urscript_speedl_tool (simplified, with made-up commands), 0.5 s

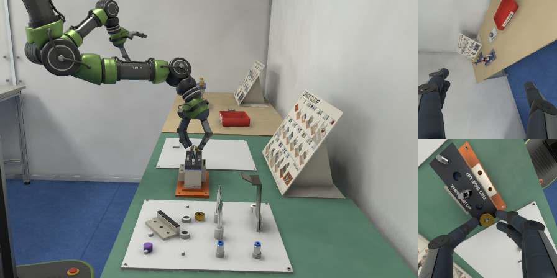R -34 365 1182, -1 100 0, -89 -1 46, 30, tips 0 -24 145, 12 23 147, -12 23 147. L -334 112 1835, 55 50 67, -32 87 -38, 126, tips 0 75 145, 12 -74 147, -12 -74 147. Base. Camera 1282, 1 28 96, 100 -4 0

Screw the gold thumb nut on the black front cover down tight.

right: speedl(in_tool([-0.001, -0.002, 0.016, 0.01, -0.01, -0.78]), a=5)
right: rq_move(193)
right: set_thumb([0.000, 0.000, 0.000])
right: set_index([0.000, 0.000, 0.000])
right: set_middle([0.000, 0.000, 0.000])
left: speedl(in_tool([0.001, 0.000, 0.000, 0.00, 0.00, 0.00]), a=5)
left: rq_move(0)
left: set_thumb([0.000, 0.000, 0.000])
left: set_index([0.000, 0.000, 0.000])
left: set_middle([0.000, 0.000, 0.000])
set_base([0.000, 0.000, 0.000])
